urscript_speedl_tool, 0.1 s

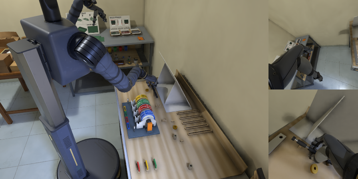R 143 857 1131, 14 99 2, 97 -14 18, 18, tips 15 29 124, 24 62 125, 6 62 125, -10 40 66, -21 39 60. L -268 410 1356, 0 100 0, -67 0 -75, 96, tips 15 12 123, 21 -106 124, 4 -106 125, -13 -107 122, -28 -104 102. Base. Camera 891, 0 62 79, 100 1 0

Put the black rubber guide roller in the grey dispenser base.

speedl(in_tool([0.000, 0.000, 0.000, 0.00, 0.00, 0.00]), a=5) # right
rq_move(227) # right
set_thumb([0.001, 0.016, 0.000]) # right
set_index([0.000, -0.014, 0.000]) # right
set_middle([0.000, -0.014, 0.000]) # right
set_ring([0.000, 0.000, 0.000]) # right
set_little([0.000, 0.000, 0.000]) # right
speedl(in_tool([0.000, 0.000, 0.000, 0.00, 0.00, 0.00]), a=5) # left
rq_move(0) # left
set_thumb([0.000, 0.000, 0.000]) # left
set_index([0.000, 0.000, 0.000]) # left
set_middle([0.000, 0.000, 0.000]) # left
set_ring([0.000, 0.000, 0.000]) # left
set_little([0.000, 0.000, 0.000]) # left
set_base([0.000, 0.000, 0.00])
